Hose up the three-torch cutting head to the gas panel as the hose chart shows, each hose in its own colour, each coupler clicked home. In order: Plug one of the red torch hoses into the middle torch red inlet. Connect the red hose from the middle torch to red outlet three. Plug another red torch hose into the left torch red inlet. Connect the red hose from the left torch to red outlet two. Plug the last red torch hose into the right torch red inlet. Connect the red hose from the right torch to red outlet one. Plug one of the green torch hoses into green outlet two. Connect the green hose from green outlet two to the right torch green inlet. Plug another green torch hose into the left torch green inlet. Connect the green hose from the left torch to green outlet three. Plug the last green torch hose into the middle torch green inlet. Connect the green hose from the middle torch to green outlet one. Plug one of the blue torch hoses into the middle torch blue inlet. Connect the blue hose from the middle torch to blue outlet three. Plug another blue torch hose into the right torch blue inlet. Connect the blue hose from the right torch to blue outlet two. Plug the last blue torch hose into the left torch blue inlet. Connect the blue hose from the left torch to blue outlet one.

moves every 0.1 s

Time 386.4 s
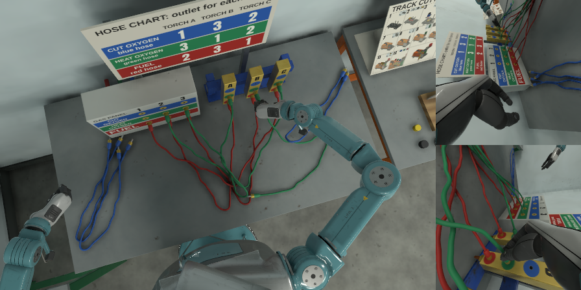C579 R538779339490576565401500484000t513541626i517556627m507545563e607713263 L375751256455577546429500430010t515471624i515436626m507457574e370717148

R491505503510510503500
R493501507
R494499511
R496499514
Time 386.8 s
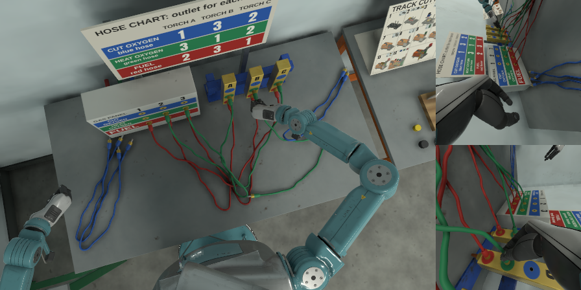C579 R536780340492572569401499490000t513541626i516556627m507545563e606712264 L375751256455577546429500430010t515471624i515436626m507457574e370717148

R497499514
R498499510
R500499502t505533486i506466484
R502500495t505530488i505469486m500500501
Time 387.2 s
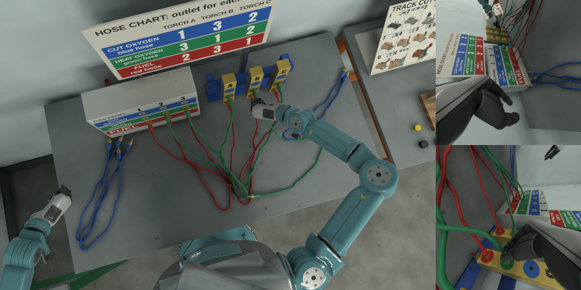C579 R536779341492572569401499490000t513541626i516556627m507545563e606712265 L375751256455577546429500430010t515471624i515436626m507457574e370717148

R501500495t505531487i506468485
Rt505532486i506467484
R500500499t505533486i506466484
Rt505525490i505472488m500500499
Rt504520493i504478492
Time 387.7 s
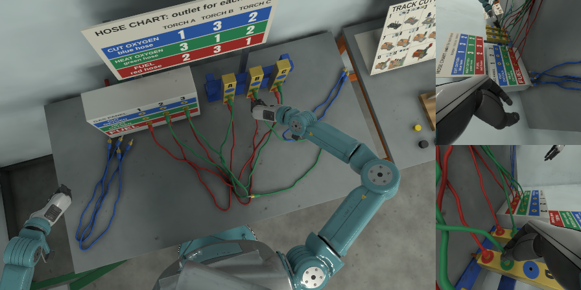C579 R536779340492571570400499490000t512541626i516557627m507545563e606711264 L375751256455577546429500430010t515471624i515436626m507457574e370717148

R500500499
R501500498
hold
Rt505524492i505474490
R500500498t505527490i505471488
Rt505530488i506468486
Rt506533486i507466484
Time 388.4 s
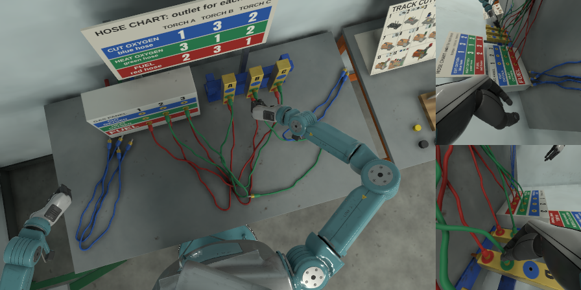C579 R536779340492571570400499490000t512542626i516557627m507545562e607711264 L375751256455577546429500430010t515471624i515436626m507457574e370717148

Rt505532487i506465483
R500500500t504521492i505474489m500500502
R499500501t503503497i501496498m500499507
Rt502486500i499508499m500500507
Rt503487498i499511499m500499509
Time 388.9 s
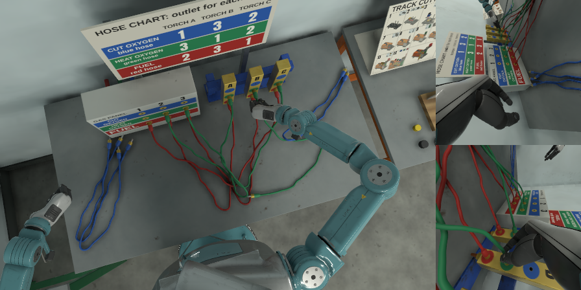C579 R536779340492571570400499490001t513536625i516560626m507544569e606711264 L375751256455577546429500430010t515471624i515436626m507457574e370717148

Rt503488498i499508498
R500499500t501495499i499503499
Rt500499500i500499500m500500502
hold
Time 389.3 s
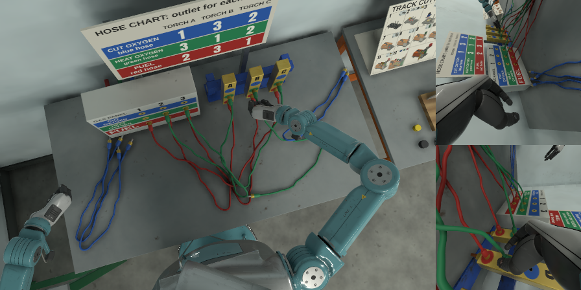C579 R536779340492571570400499490011t515528624i515565625m507544574e606711264 L375751256455577546429500430010t515471624i515436626m507457574e370717148

hold
R501496495
R502491489500499501500
R505487474500495501500
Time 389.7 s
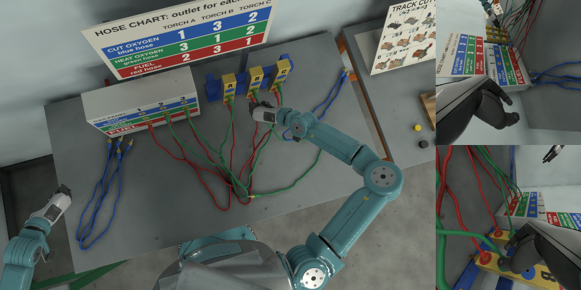C579 R536777337491571570401498489011t515529624i515565626m507544574e608710263 L375751256455577546429500430010t515471624i515436626m507457574e370717148

R509489459500489500500e530510470 Le499500500
R511498447500480500500
R514508441500472500500
R514511440500468501500
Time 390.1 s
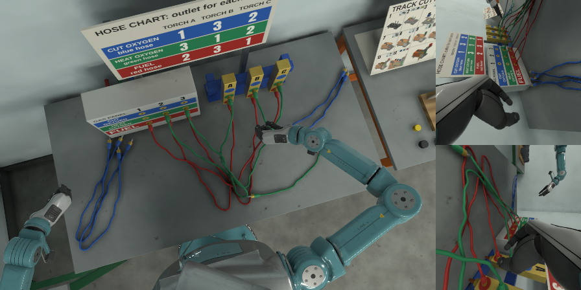C579 R540777314470571564409498459010t515529624i515565626m507544574e620717249 L375751256455577546429500430010t515471624i515436626m507457574e370717148

R512511441500466501500
R510513441499466501500
R509516441499466501500
R508518440499466501500
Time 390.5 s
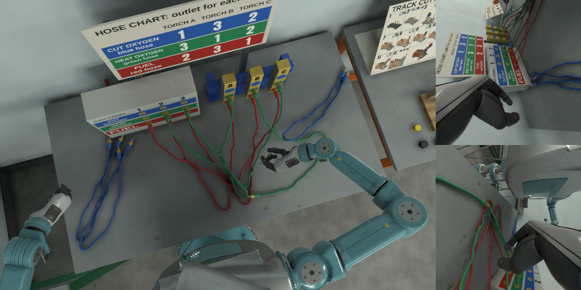C579 R543783289443570542438497421010t515529624i515565626m507544574e625720240 L375751256455577546429500430010t515471624i515436626m507457574e370717148

R507520439499466500500
R508521440499467500500
R509522443499467500500
R507524456499467500500
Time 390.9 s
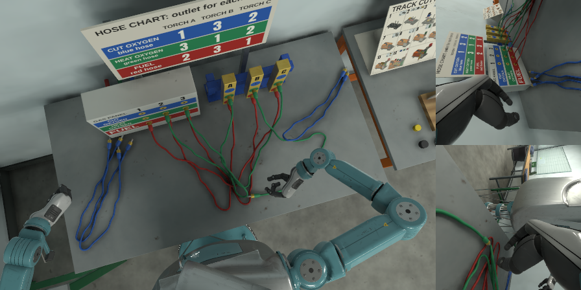C579 R546790266431570516475497403010t515529624i515565626m507544574e625722239 L375751256455577546429500430010t515471624i515436626m507457574e370717148

R504525471499469500500e483504531
R502522487499477500500
R501515497499485499500
R500509500499492499500
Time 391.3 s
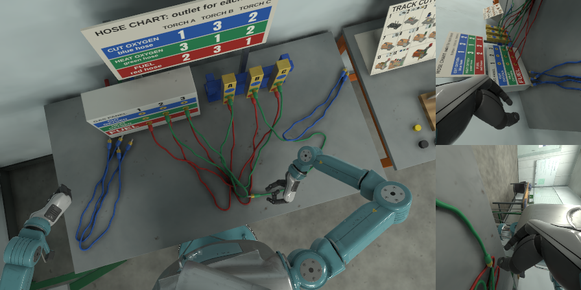C579 R547799258430570490510496401010t515529624i515565626m507544574e619723250 L375751256455577546429500430010t515471624i515436626m507457574e370717148

hold
hold
hold
R496508500
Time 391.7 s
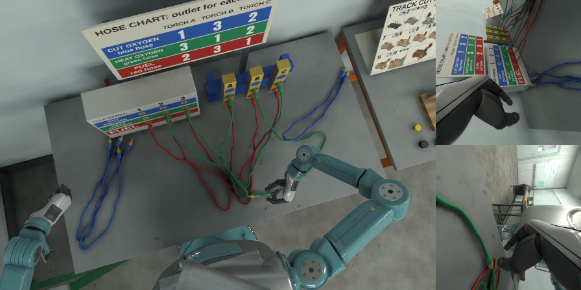C579 R547800258430570489511496401010t515529624i515565626m507544574e618724251 L375751256455577546429500430010t515471624i515436626m507457574e370717148

R493517500
R493524500
R495526501
R498521501
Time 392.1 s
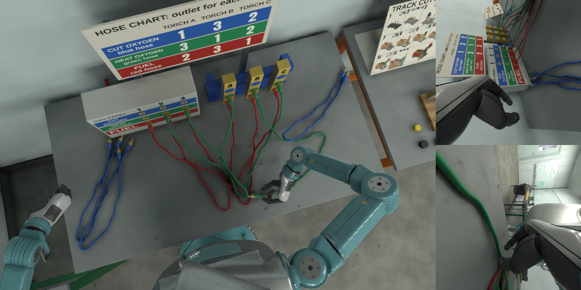C579 R544810258430570488512495401010t515529624i515565626m507544574e614727256 L375751256455577546429500430010t515471624i515436626m507457574e370717148

R499513501
R500506500
hold
hold
Rt502502501i500496500
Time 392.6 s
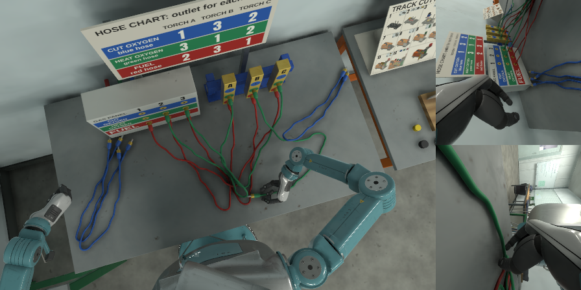C579 R544812258430570489511496401010t513529624i515565626m507544574e613729257 L375751256455577546429500430010t515471624i515436626m507457574e370717148

Rt502504501i501494500
Ri501493500
Rt502507500i501492500
Rt502507499i501491499
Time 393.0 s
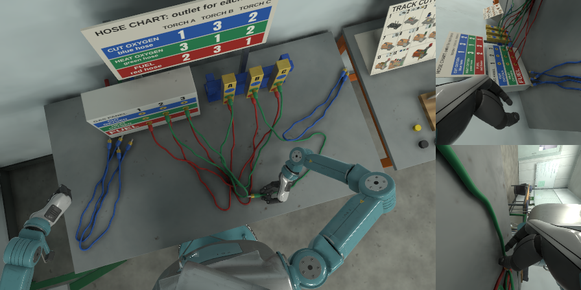C579 R544811258430570489511495401004t513533625i515561627m507544574e613729257 L375751256455577546429500430010t515471624i515436626m507457574e370717148

R500502501t502507500i501490499
Rt502506500
Rt501505500i501490498
Rt502507499i502490497
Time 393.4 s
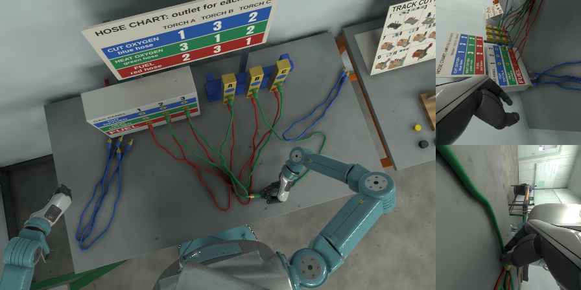C579 R544811258430570489511495401000t514538625i516557627m507544574e613729257 L375751256455577546429500430010t515471624i515436626m507457574e370717148

Rt502508498i502488497
Rt503520493i504476491m500500497
Rt505530486i507465484
Rt505533484i507462481m500500497
